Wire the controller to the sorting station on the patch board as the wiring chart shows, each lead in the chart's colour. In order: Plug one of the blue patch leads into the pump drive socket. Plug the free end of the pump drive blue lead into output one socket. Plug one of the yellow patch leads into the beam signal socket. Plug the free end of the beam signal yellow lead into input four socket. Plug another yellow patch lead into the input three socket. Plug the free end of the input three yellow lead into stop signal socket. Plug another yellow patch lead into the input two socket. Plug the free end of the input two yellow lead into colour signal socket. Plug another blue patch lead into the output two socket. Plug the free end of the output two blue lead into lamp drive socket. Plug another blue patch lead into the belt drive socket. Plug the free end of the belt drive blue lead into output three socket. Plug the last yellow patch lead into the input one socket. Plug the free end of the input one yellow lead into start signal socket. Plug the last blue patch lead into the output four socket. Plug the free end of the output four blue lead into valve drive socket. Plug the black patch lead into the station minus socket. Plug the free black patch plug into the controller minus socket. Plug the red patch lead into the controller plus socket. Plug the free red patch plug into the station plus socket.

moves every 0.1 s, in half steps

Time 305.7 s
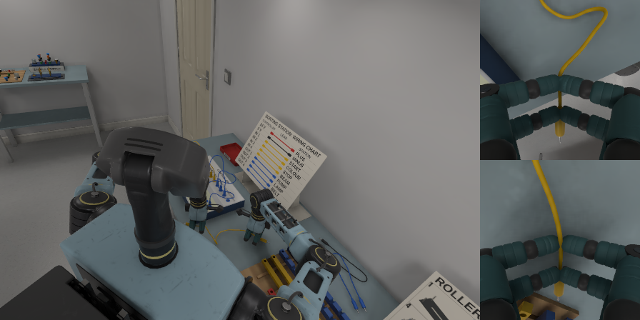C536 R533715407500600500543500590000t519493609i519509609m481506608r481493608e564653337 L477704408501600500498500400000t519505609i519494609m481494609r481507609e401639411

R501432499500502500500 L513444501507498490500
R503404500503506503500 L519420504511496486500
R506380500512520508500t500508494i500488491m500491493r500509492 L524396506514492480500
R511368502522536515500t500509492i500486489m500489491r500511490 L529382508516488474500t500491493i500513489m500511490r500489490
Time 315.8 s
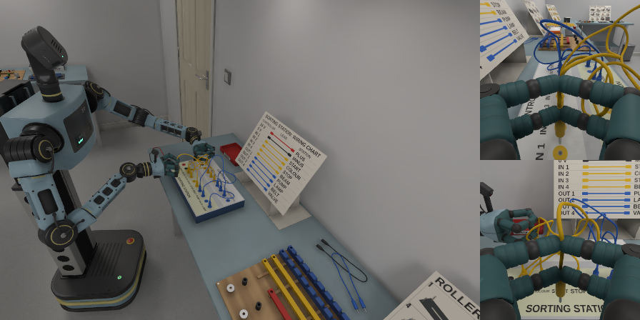C536 R449675472586507550550500413000t519494609i519506608m481506608r481494608e365685378 L475686501550507413413500450000t519504609i519494609m481494609r481506609e374669561

L490516507t500487488i500520480m500519481r500482481
L493520504t500487488
L497518500
L503514494i500520480
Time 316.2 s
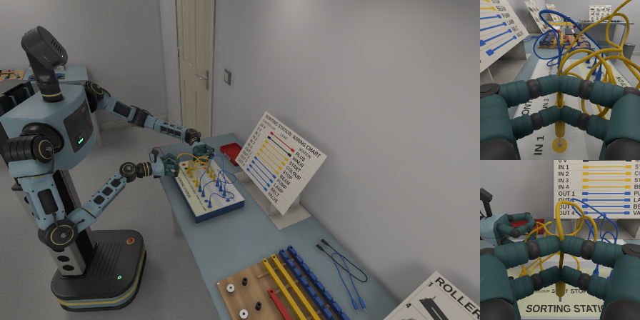C536 R449675472586507550550500413000t519494609i519506608m481507608r481494608e365685378 L475689502550507413413500450000t519504608i519495609m481494609r481506609e373670560

L501512493
L500510497
L496508502
L492504509
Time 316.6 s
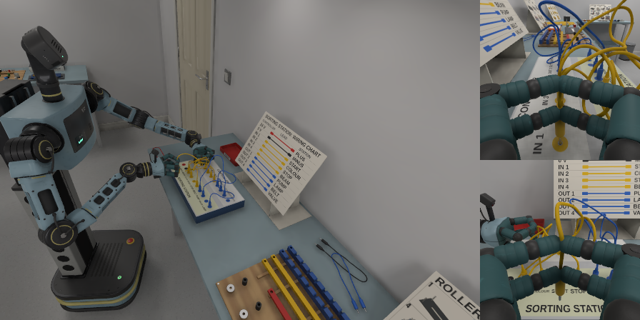C536 R449675472586507550550500413000t519494609i519506608m481507608r481494608e365685378 L475692501550506413413500450000t519504608i519495609m481494609r481506609e374670559

L489504514
L489510514
L490516513
L493520510r500481480
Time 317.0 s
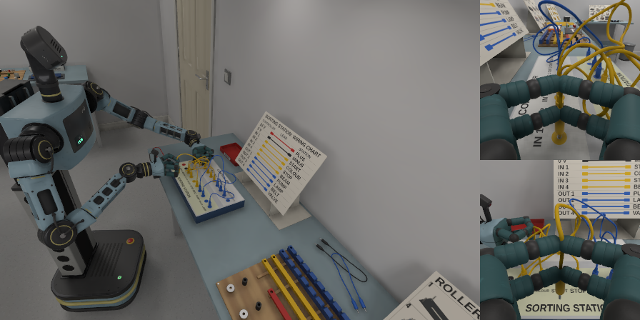C536 R449675471586507550550500413000t519494609i519506608m481507608r481494608e365685378 L474692503550506413413500450000t519504608i519495609m481494609r481507609e373671559

L496524507
L496528504
L497530503
L497528503
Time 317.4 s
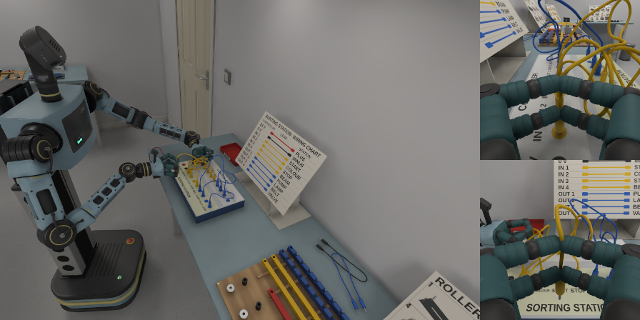C536 R448674471586507550550500413000t519494609i519506608m481507608r481494608e365685378 L473694503550506413413501450000t519504608i519495609m481494609r481507609e373671558

hold
hold
L499512501m500519480
L499506501
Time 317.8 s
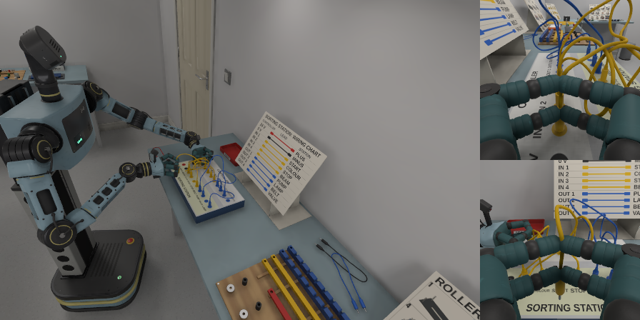C536 R448675471586507550550500413000t519494609i519506608m481507609r481494609e365685378 L473694504550506413413500450000t519504608i519495609m481494609r481507609e373671558

L499500501
L499496501
hold
L497498500i500519480r500481480
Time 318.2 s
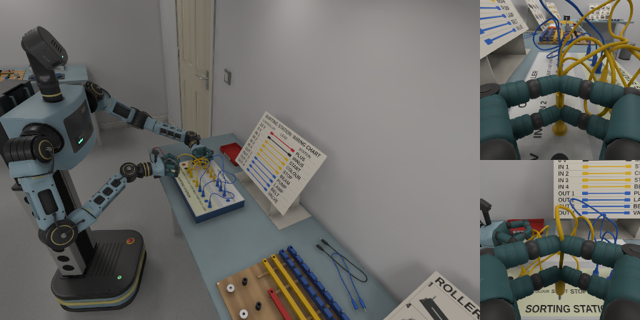C536 R449675472586507550550500413000t519494609i519506608m481507609r481494609e365685378 L474694504550507413413500450000t519504608i519495609m481494609r481507609e372671559

Lt500492492i500514486m500513486r500486486
Lt500502498i500502495m500502495r500498495
Lt500510500i500492499m500493499r500507499
Lt500510501i500491500m500491500r500508500
Lt500510502m500491502r500509502
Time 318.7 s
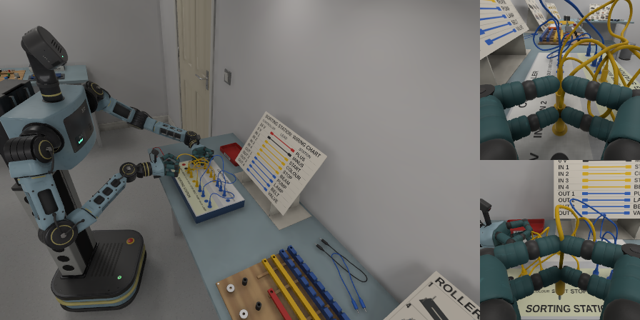C536 R449675472586507550550500413000t519494609i519506608m481507609r481494609e365685378 L473694504550506413413500450005t519511608i519490608m481490608r481511608e372671559

Lt500507501i500495501m500495501r500505501
Lt500505501r500502500
L497498500t500509500i500493500m500494500r500506500
L495498506t500519505i500485505m500485505r500514505
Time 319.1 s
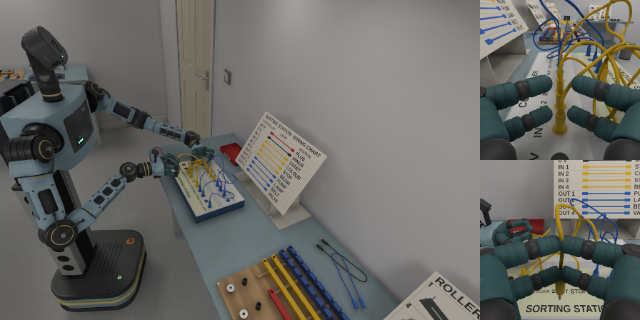C536 R449675472586507550550500413000t519494609i519506608m481507609r481494609e365685378 L473694504550507413413500450018t519519609i519485609m481484609r481516609e372671559

L490496510t500532516i500473520m500473520r500527520
L486496517t500528521i500474521m500474521r500526521
R499496499 L484494523t500517515r500519515
R500482500 L482492527t500504507i500486507m500487507r500513507
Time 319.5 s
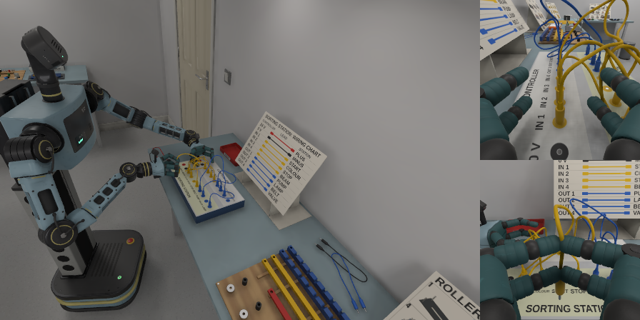C536 R449675472586507550550500413000t519494609i519506608m481507609r481494609e365685378 L472694506550507413413500450073t519549627i519460627m481460627r481540627e370671561

R501462501 L481488532t500499502
R506432503e542486502 L478484532t500500501i500495501r500505501
R507406504e558478505 L476484537m500498500
R509382505e573472513 L472480542e474496522
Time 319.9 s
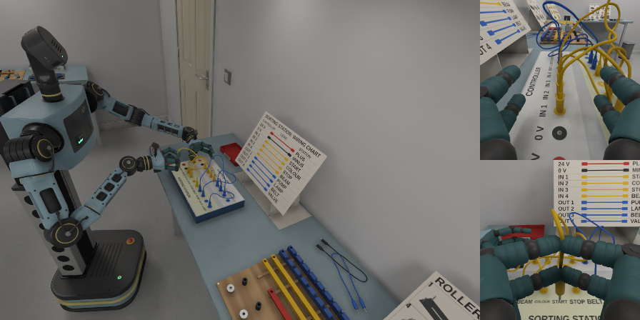C536 R450664472586507550550500413000t519494609i519506608m481507608r481494609e371683378 L468692513550507414413500450084t519550631i519450631m481450631r481550631e366670565

R509382505e574472520 L470476549
R512438508e546484518 L465470558
R516510509e507502513 L462462563
R516578509e469518507 L455450573e456480538
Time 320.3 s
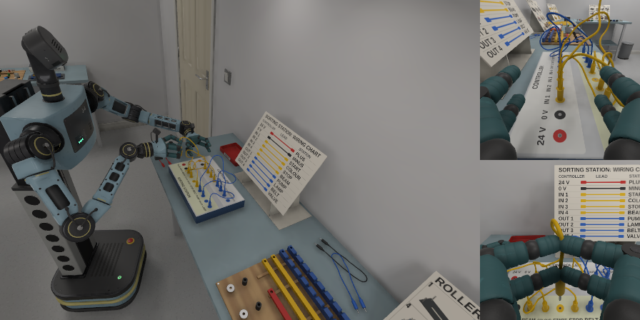C536 R453652474586507550550500413000t519494609i519506608m481507608r481494609e380680381 L463687523550507414413500450084t519550631i519450631m481450631r481550631e360668571

R513616507e449528504 L453444576e454478537
R513630507t500507495i500490493m500489492r500510492e444530510 L462450558
R517626508i500491494m500490493r500509493e451530523 L477464533
R527604515t500508494i500489492m500488491r500511491e460530542 L488468519
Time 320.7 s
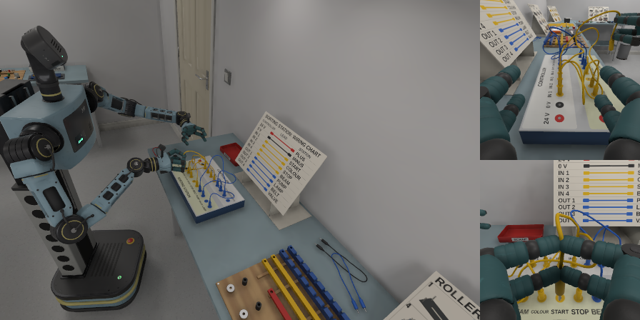C536 R456673476586507550550500413000t519494609i519506608m481507608r481494609e371685383 L456678534550507414413500450084t519550631i519450631m481450631r481550631e353664577

R535580519t500509493i500487489m500487489r500513489e475526553 L491468519e493492507
R540550521t500510491i500486487m500485487r500515487e497516552 L489462520e490496505
R542532523t500512490i500484485m500483485r500516484e515506545 L486464520e490496505
R540514521t500513488i500483483m500482482r500518482e525500537 L489470514
